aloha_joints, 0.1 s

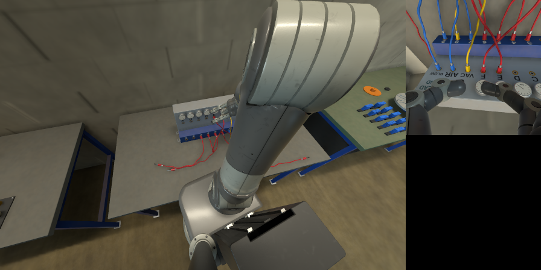R joints 22 2 -16 136 15 22 -138, 439 -260 1093, 38 -17 -91, 25 97 -8, 23, tips 0 -24 158, 30 124 157, 0 22 160, -30 125 157. Torso joints 841. Base. Head -24 56. Camera 4 128 1698, 51 -22 -83, -40 -91 0
[0.390, 0.043, -0.275, 2.373, 0.256, 0.377, -2.401, 0.15, 0.000, -0.024, 0.158, 0.030, 0.124, 0.157, 0.000, 0.022, 0.160, -0.030, 0.125, 0.157, 0.841, 0.000, 0.000, 0.000, -0.416, 0.986]

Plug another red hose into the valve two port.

[0.381, -0.039, -0.306, 2.371, -0.040, 0.448, -1.999, 0.15, 0.000, -0.024, 0.158, 0.030, 0.125, 0.157, 0.000, 0.022, 0.160, -0.030, 0.125, 0.157, 0.841, 0.000, 0.000, 0.000, -0.415, 0.986]
